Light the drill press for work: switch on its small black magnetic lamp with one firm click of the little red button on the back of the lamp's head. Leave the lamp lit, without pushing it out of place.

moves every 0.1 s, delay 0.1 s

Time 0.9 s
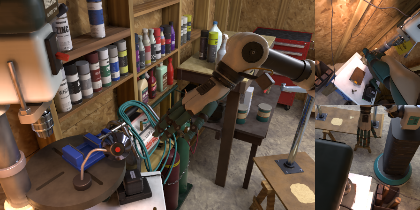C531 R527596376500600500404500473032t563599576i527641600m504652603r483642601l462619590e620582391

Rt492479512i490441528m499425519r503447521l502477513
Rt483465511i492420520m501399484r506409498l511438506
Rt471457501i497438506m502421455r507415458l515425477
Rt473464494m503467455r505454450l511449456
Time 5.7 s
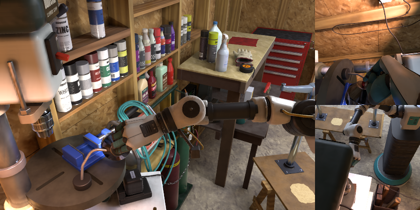C531 R476616386433567532438471427000t521544580i517549625m506543574r490540566l478538560e601598396

R529475456i500499500
R530475459
R530477465
R527481473
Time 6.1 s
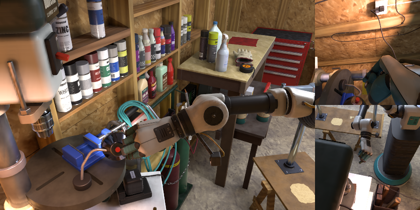C531 R486608371432566532438471427000t521544580i517547624m506543574r490540566l478538560e609589393

R522486481
R515491488
hold
hold
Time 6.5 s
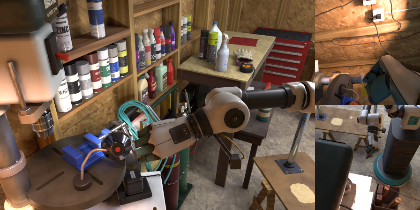C531 R494603364432567532438471427000t521544580i517547624m506543574r490540566l478538560e615584390

R501498498
hold
hold
hold
R502498498
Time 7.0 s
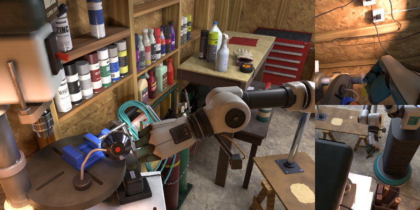C531 R494603364433567532438472427000t521544580i517547624m506543574r490540566l478538560e615583390

R503497498
hold
R503497498
hold
hold
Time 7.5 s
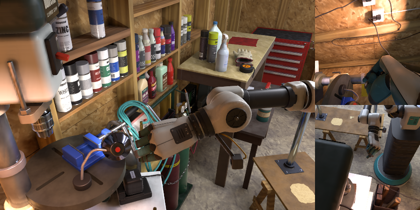C531 R494603363433567532438472427000t521544580i517547624m506543574r490540566l478538560e616583390

R501498499
hold
hold
hold
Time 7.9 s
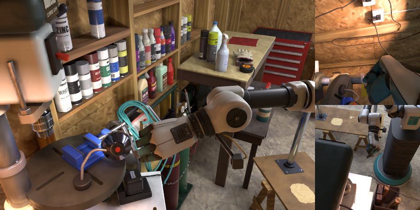C531 R494603363433567532438472427000t521544580i517547624m506543574r490540566l478538560e616583390

hold
hold
hold
hold
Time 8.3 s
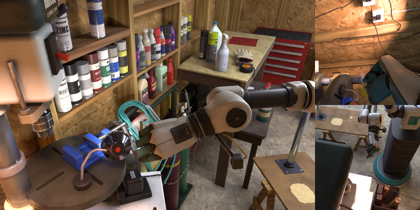C531 R494603363433567532438472427000t521544580i517547624m506543574r490540566l478538560e616583390

done
